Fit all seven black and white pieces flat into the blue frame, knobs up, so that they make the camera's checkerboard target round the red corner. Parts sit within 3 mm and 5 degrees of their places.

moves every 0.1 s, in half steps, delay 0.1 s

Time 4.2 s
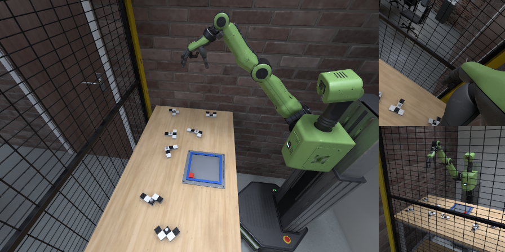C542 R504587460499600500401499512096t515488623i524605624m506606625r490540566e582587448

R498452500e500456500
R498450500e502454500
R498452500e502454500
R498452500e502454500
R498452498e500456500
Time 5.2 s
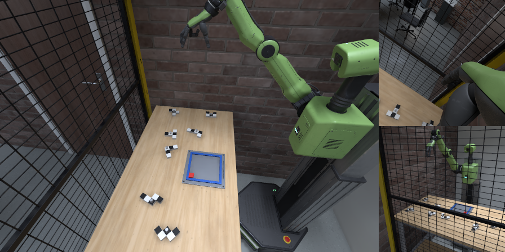C542 R504563459500600500401500512096t515488623i524605624m506606625r490540566e581563448

R500484500e500484500
R502490500e500490500
R502494500
hold
hold
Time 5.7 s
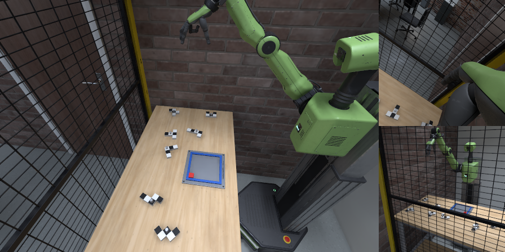C542 R504561460500600500401500512096t515488623i524605624m506606625r490540566e581561448

R489516505t500502501i500496501m500498500
R476536510500502498500t500510501i500486501m500489500
R460564515499504496500t500511501i500486501m500488500
R449582518499504494500t500513501i500489500m500488500
R445596521499504494500t500512500i500489500m500488500
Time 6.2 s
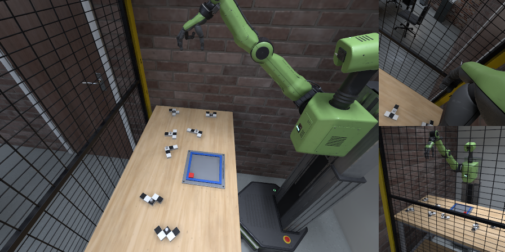C542 R496573462503600499401503514077t515500624i524590626m506594625r490540566e574570449

R449594520499506496500t500512500i500489500m500488500
R453598519500506498500t500511500i500489500m500488500
R455600518500506498500t500511500i500489500m500488500
R457602518500506498500t500510500i500488500m500488500
R459602517500506498500t500509500i500494500m500488500
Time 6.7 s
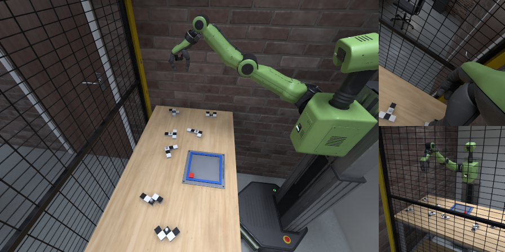C542 R484600467506600499402506519040t515518625i524571626m506574625r490540566e565589452

R465604516500506498500t500510500i500494500m500495500
R469604515500506500500t500503500m500496500
R471606515502506502500t500504500
R472608514502506502500t500503499i500497499m500497499
R478608513t500508498i500496499m500495499r500500497
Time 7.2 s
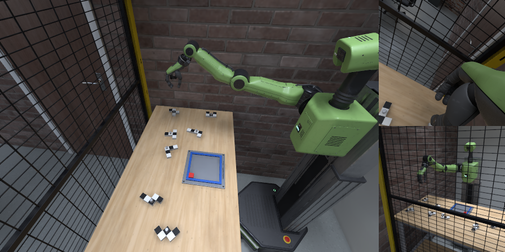C542 R475629472506600499403506524024t515527624i524565626m506566625r490540566e561610454

R482608512500506502500t500502500i500501500m500499500r501500500
R486610511500506502500i500502500r500500501
R488610511501506504500t500498501
R492610510501506504500m500501500
R496610509501506504500
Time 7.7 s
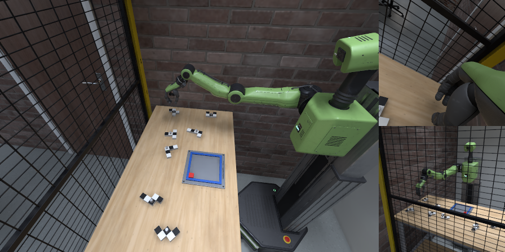C542 R471659475504600499405504530021t515529624i524565625m506565625r490540566e561630454

R500608508501504506500
R502602508501504506500
R506584507501504504500
R505556505
R502528502
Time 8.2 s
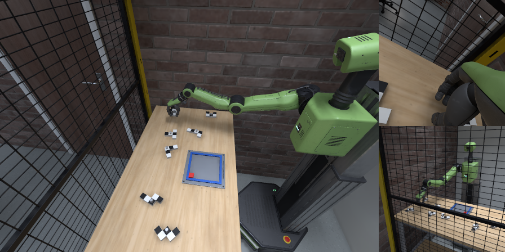C542 R472683477501600500406501533022t515528625i524565625m506565625r490540566e565646455

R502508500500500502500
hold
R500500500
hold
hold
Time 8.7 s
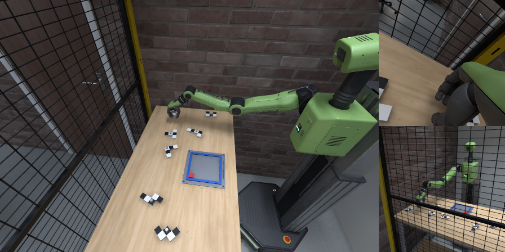C542 R472684477500600500406500533022t515528625i524565625m506565625r490540566e566647455

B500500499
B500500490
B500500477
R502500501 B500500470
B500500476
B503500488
